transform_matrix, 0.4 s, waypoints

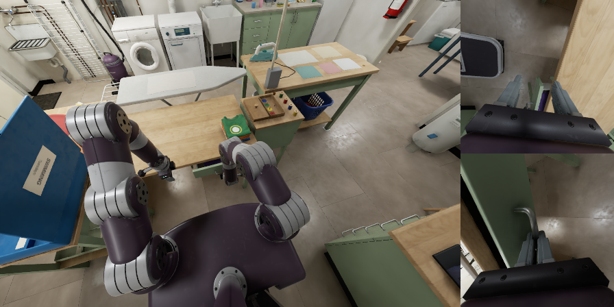R 468 -124 714, 62 0 -79, -79 0 -62, 10. L 440 172 922, 18 0 -98, 98 -1 18, 60. Base. Camera 9 -20 1643, 53 -16 -83, -29 -96 0
right matrix: 0.001 -0.786 0.619 0.468 -1.000 -0.002 0.000 -0.124 0.001 -0.619 -0.786 0.714; gripper: 0.010
left matrix: 0.006 0.983 0.182 0.440 1.000 -0.007 0.003 0.172 0.004 0.182 -0.983 0.922; gripper: 0.060
base: 0.000 0.000 0.000

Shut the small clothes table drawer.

right matrix: -0.007 -0.772 0.635 0.494 -1.000 0.007 -0.003 -0.124 -0.002 -0.635 -0.772 0.712; gripper: 0.008
left matrix: 0.007 0.984 0.179 0.440 1.000 -0.007 0.002 0.172 0.003 0.179 -0.984 0.921
